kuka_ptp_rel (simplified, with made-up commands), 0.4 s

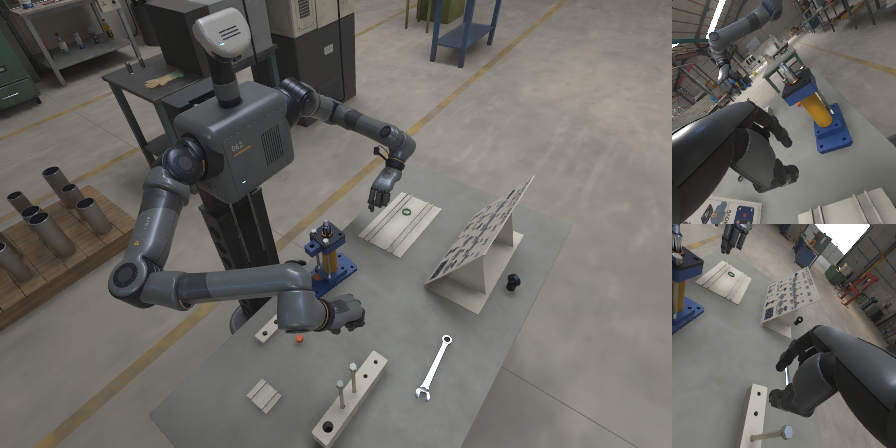R joints 39 63 -35 102 99 -65 -39, 573 -193 1041, 0 6 -100, 29 95 6, 14, tips 17 25 123, 25 67 124, 6 44 75, -13 40 66. L joints -22 53 11 128 102 -75 -65, 360 256 976, 5 -27 -96, -15 95 -27, 14, tips 16 -25 123, 25 -67 125, 6 -44 75, -13 -40 67. Torso joints 757. Base. Camera 884 -540 1839, -48 53 -70, 78 63 -6

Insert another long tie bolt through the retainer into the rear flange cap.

R: PTP_REL {A1 1.81, A2 -0.82, A3 -2.26, A4 -7.15, A5 -6.59, A6 5.97, A7 10.52}
R: GRIP(14.4)
L: PTP_REL {A1 -0.07, A2 -0.02, A3 0.01, A4 0.05, A5 -0.03, A6 0.02, A7 -0.03}
L: GRIP(13.8)
